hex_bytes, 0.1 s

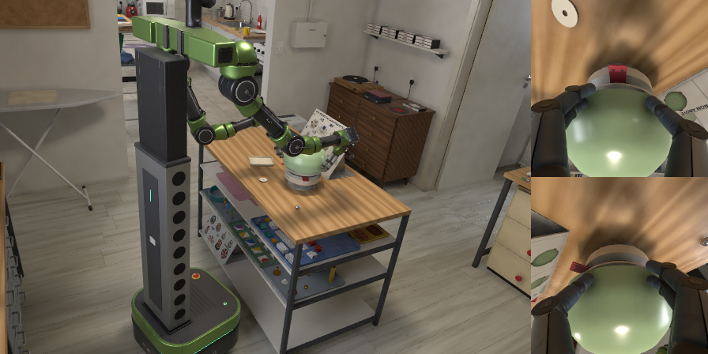R 400 937 1970, -40 90 15, -34 0 -94, 74, tips 0 -46 146, 12 44 147, -12 46 147. L 191 940 2082, 36 90 -24, 56 -1 83, 75, tips 0 46 145, 12 -41 147, -12 -52 146. Base. Camera 1093, 4 47 88, 100 -9 0

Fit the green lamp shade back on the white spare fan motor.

80481380180080080088A8008008008008008008008008007FD7FA80D8008008008718007EB7FE800800800800800800800800800
